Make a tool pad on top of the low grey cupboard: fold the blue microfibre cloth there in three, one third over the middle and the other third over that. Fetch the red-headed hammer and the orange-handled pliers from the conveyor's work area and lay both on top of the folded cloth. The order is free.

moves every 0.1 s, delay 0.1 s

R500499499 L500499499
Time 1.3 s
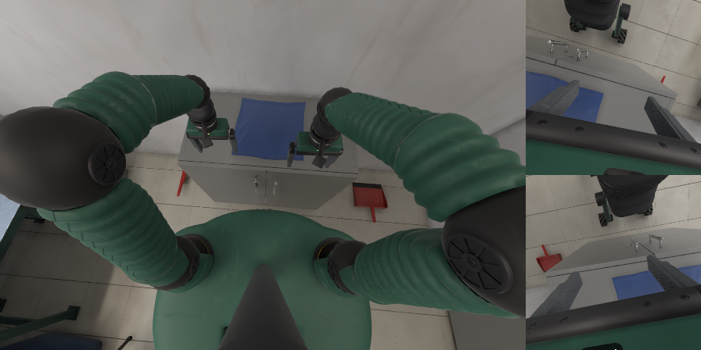C569 R535650316500600500400500503110e546542249 L459659334500600500400500503110e451545270 E501569

B505502497
B518506490
B531510483
B538512479
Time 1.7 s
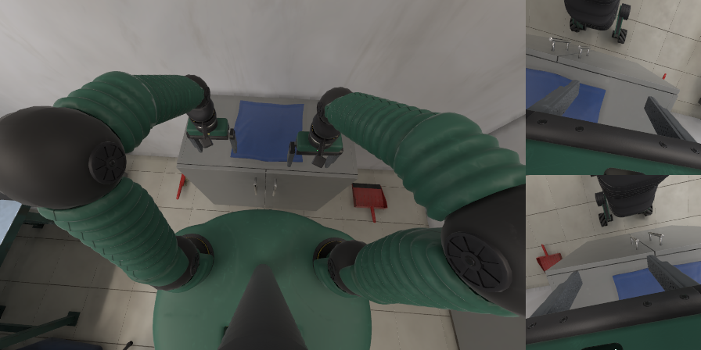C569 R534650317500600501400500503110e545542251 L458658335500600501400500503110e450546271 E501569

B536511480
B525507486
hold
hold
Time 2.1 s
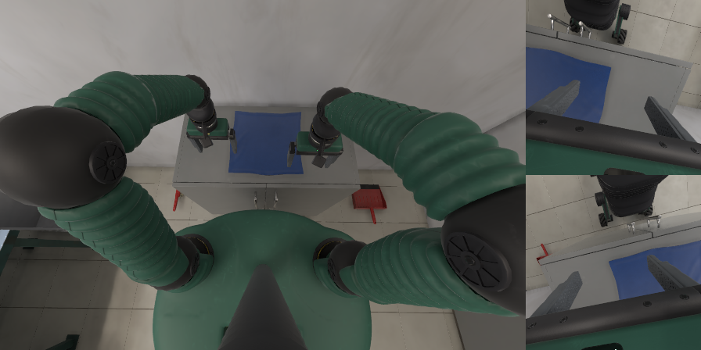C569 R535651314500600499400500503110e547541246 L459660332500600499400500503110e453545267 E501569

hold
hold
hold
hold
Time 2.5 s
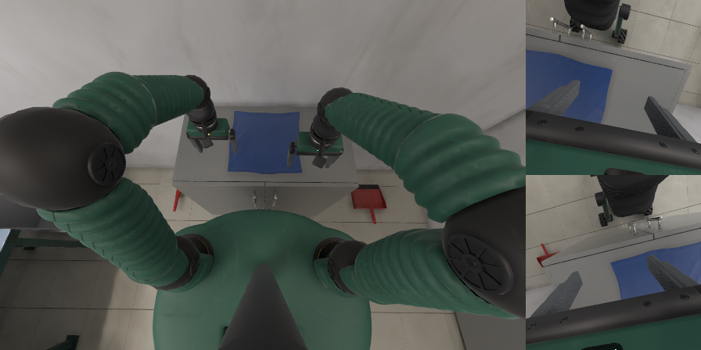C569 R534650316500600500400500503110e545542250 L458659334500600500400500503110e451545270 E501569

hold
hold
hold
hold
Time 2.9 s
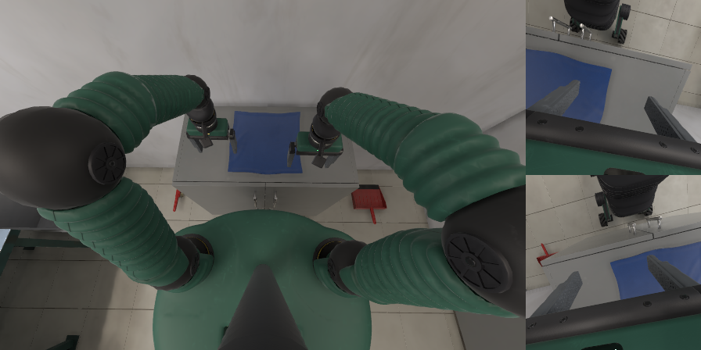C569 R535650316500600500400500503110e546542250 L459659334500600500400500503110e451545270 E501569

R500506503500492500494 L502504500500508500494
R499512506500484500488 L503509500500516500488
R499515507500481500500 L503511501500519500500
R500515508500481500495 L504511501500519500495
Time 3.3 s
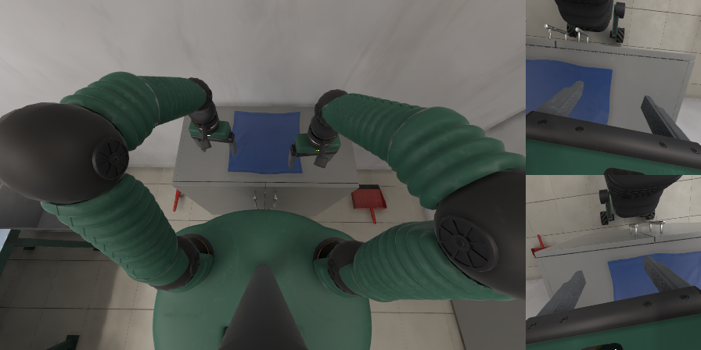C569 R534654318500600500401500488098e545542253 L459662334500600500402500518098e451546272 E501569

R500514507500482500500 L504511500500519500500
R500514507501482500494 L504511500501518500494
R499514507501481500500 L504511500501518500500
R499514507501481500494 L504511500500519500494
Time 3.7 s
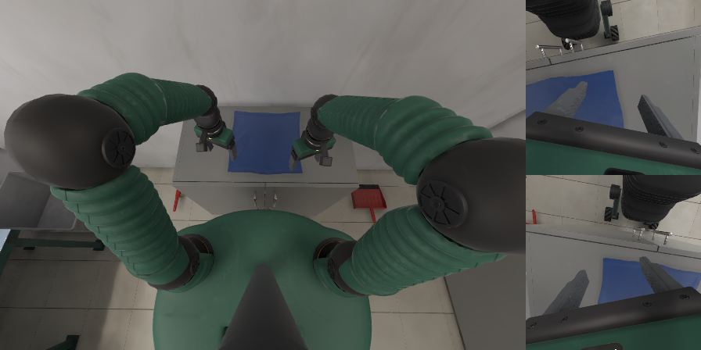C569 R534660321500600499407500464087e545543260 L461666334500600500409500542087e451548275 E501569

R500514507500482500500 L504511501500519500500
R500515507500482500494 L504510501500518500494
R500515507501481500500 L504510500500518500500
R499514507501481500494 L504510501501519500494
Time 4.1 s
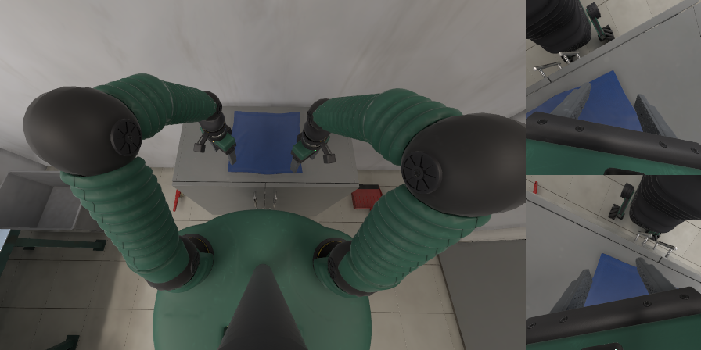C569 R534668325500600499423500436075e545546268 L463673335500600499427500569075e451549279 E501569

R499513507501482500500 L504511500501519500500
R500514507500482500494 L504511500500518500494
R500515507500481500500 L504511500500518500500
R499515507500481500495 L503511501500518500495
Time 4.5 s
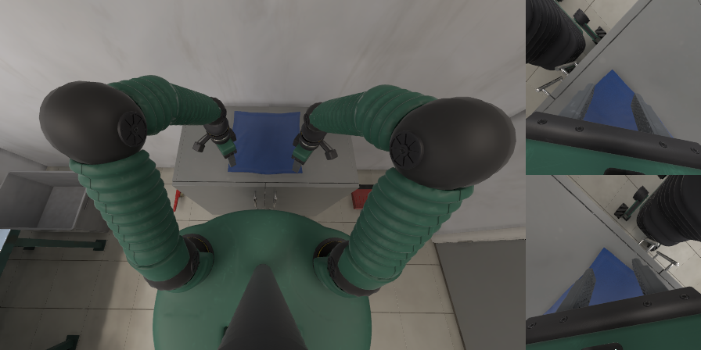C569 R534675328500600499444500417063e545549275 L465678335500600500450500586063e451552284 E501569

R499514507501482501500 L503511500500519500500
R500514507501482501494 L504510501501519499494
R500514507501482500500 L505510500501518499500
R499514507500481500494 L503511500500518500494
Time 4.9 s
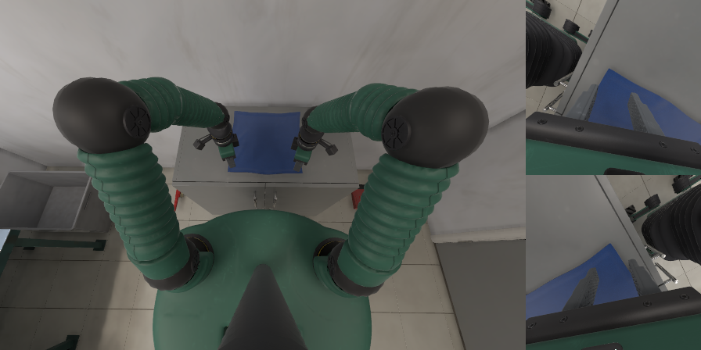C569 R534682331500600500470500405052e546553282 L466683336500600500476500597052e450554288 E501569

R499514507500481500500 L504511500500519500500
R500513506501483500500 L504510501500517500500
R500508503501490500500 L502506500500510500500
L501501499501504500500
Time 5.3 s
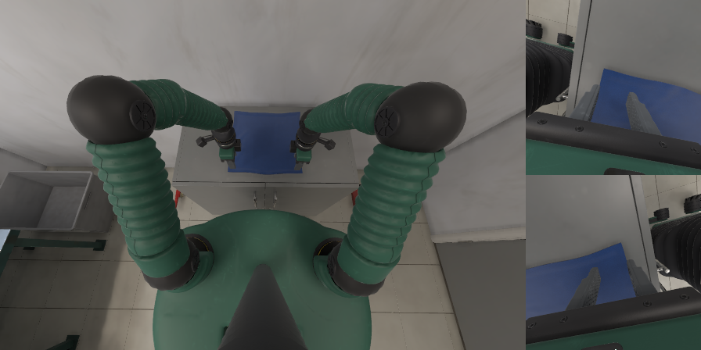C569 R533688334500600500496500400046e548557289 L468688336500600499502501600046e449558292 E501569

R500498499
hold
R500499499500500500500
hold
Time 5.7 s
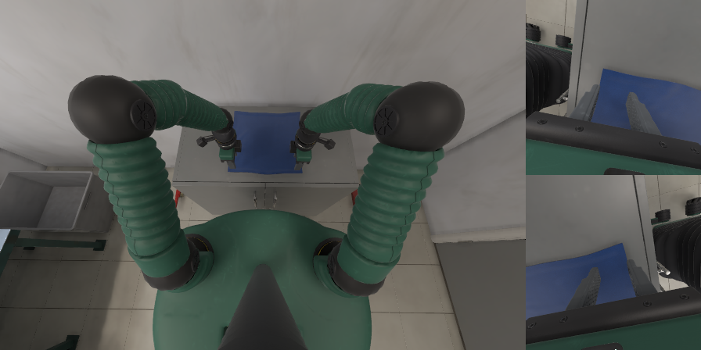C569 R533688335500600500497500400046e548558290 L468689337500600500504500600046e449558293 E501569

L499498499
R500498499 L499497498
hold
hold
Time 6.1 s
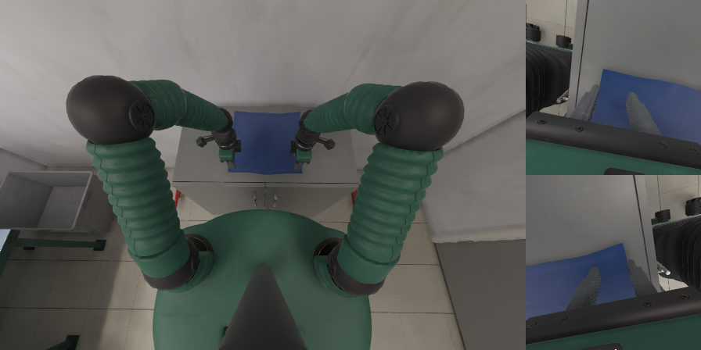C569 R533689335500600500497500400046e548558290 L468688336500600500504500600046e449558292 E501569

hold
R501511500 L500512501
R503523501 L499524501
R503525502 L499525501
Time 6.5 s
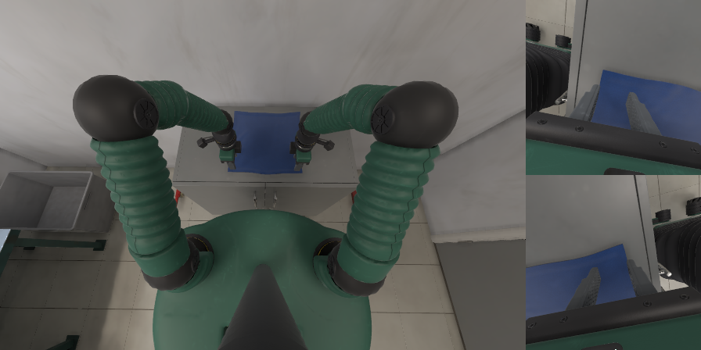C569 R534692335500600500497500400046e548559292 L468692337500600500503500600046e449559294 E501569

R502520502 L500520501
R501515499 L500516500
R500511498 L500512499
R500506498 L500506499
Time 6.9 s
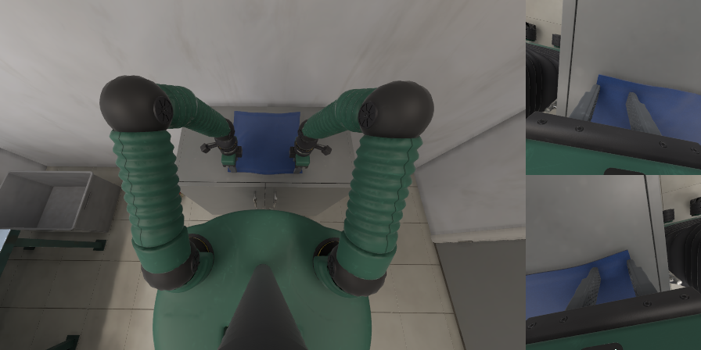C569 R534701335500600500497500400046e547565297 L467701337500600500503500600046e450565300 E501569

hold
hold
R500501497499500500493 L500501497499500500493
R500500496499500500490 L500500496499500500490
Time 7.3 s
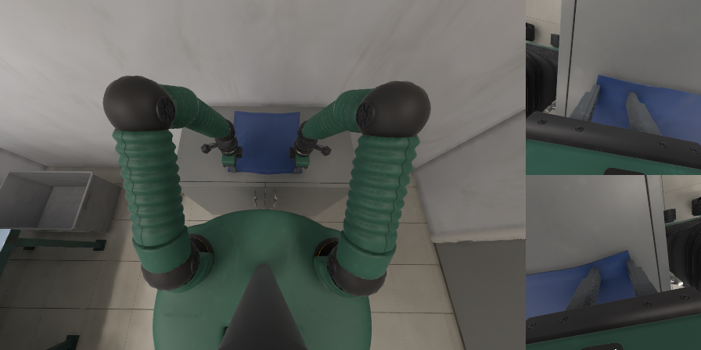C569 R534701336500600500497500400046e547566299 L467701338500600501503499600046e451566302 E501569

R500500495500500500490 L500500495500500500490
R500500494500500500490 L500500495500500500490
R500500494500500500493 L500500494500500500490
R500500495499500500490 L499500494500500500490
